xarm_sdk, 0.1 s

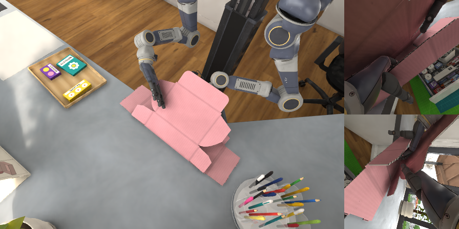R 453 -86 826, 78 7 -63, -6 100 4, 31, tips 57 103 75, 28 142 99, 6 155 99, -17 145 98, -40 123 85. L 374 92 751, 25 -2 -97, -97 8 -25, 96, tips 15 12 123, 21 -103 125, 4 -107 125, -12 -106 121, -28 -103 103. Base. Camera 807 282 1554, -45 -26 -86, -65 75 11
right.set_servo_cartesian([453.0, -86.0, 826.3, 176.8, 51.0, -179.1])
right.set_gripper_position(273)
right.move_thumb(57.0, 103.0, 74.5)
right.move_index(28.3, 142.3, 98.6)
right.move_middle(5.9, 155.4, 99.3)
right.move_ring(-17.2, 144.6, 97.6)
right.move_little(-39.8, 122.8, 85.3)
left.set_servo_cartesian([374.1, 92.2, 750.7, -165.6, 0.1, -94.5])
left.set_gripper_position(850)
left.move_thumb(14.5, 12.2, 123.0)
left.move_index(21.3, -103.5, 124.9)
left.move_middle(4.1, -107.2, 124.9)
left.move_ring(-12.1, -106.4, 121.3)
left.move_little(-28.1, -103.2, 102.9)
base.move(0.0, 0.0, 0.0)

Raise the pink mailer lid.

right.set_servo_cartesian([445.8, -85.6, 824.3, 178.0, 51.0, -180.1])
right.set_gripper_position(261)
right.move_thumb(55.8, 103.9, 74.4)
right.move_index(32.7, 141.5, 98.9)
right.move_middle(5.8, 155.3, 99.3)
right.move_ring(-17.7, 144.5, 98.4)
right.move_little(-39.9, 122.2, 85.8)
left.set_servo_cartesian([373.5, 93.1, 744.9, -167.2, 0.1, -94.6])
left.move_thumb(15.5, 12.2, 123.0)
left.move_index(21.7, -106.8, 123.5)
left.move_middle(4.6, -101.7, 126.6)
left.move_ring(-12.3, -106.1, 121.5)
left.move_little(-28.1, -104.2, 102.5)
base.move(-0.1, 0.1, 0.0)
